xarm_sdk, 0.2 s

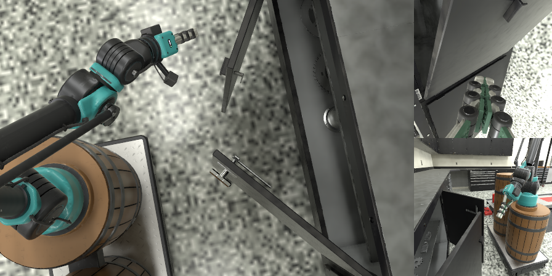R 543 -480 891, 35 -61 -71, 12 78 -62, 0. Camera 173 -462 1987, 10 -1 -100, -19 -98 -1
arm.set_servo_cartesian([543.1, -479.9, 891.4, -139.0, 20.3, -171.8])
arm.set_gripper_position(0)

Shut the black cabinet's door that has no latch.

arm.set_servo_cartesian([548.8, -506.2, 870.9, -135.3, 11.8, -174.8])
arm.set_gripper_position(4)
